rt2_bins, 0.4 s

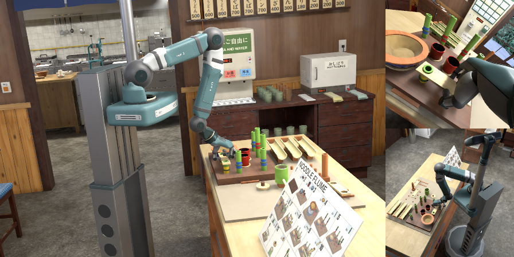R 306 257 84, -9 17 -98, 88 47 0, 19, tips 18 22 107, 17 68 108, 6 45 63. Base. Camera 880 -1406 736, -38 88 -27, 92 37 -8

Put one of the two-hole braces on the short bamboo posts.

0 128 128 109 128 128 128 244 128 128 128 128 128 128 128 128 128 128 128 128
